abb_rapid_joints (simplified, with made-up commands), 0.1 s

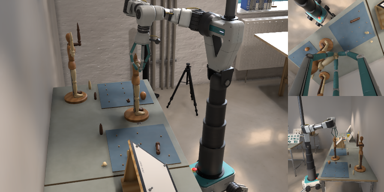R joints 103 39 -84 123 101 -100 78, 479 -106 355, 7 -8 -99, 99 12 6, 17, tips 0 -15 199, 13 7 200, -12 7 199. Torso joints 487. Base. Camera 1297 1287 1050, -46 -76 -47, -85 52 0
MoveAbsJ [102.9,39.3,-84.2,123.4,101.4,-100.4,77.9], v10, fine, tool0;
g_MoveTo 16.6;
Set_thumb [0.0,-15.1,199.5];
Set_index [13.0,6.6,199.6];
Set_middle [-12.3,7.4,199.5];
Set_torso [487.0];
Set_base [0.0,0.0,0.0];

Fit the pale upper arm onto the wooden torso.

MoveAbsJ [102.8,39.4,-84.3,123.4,101.2,-100.3,77.8], v20, fine, tool0;
g_MoveTo 1.1;
Set_thumb [0.0,-6.4,196.8];
Set_index [5.9,0.7,196.8];
Set_middle [-4.4,-1.6,195.5];
Set_base [0.0,-0.2,0.0];
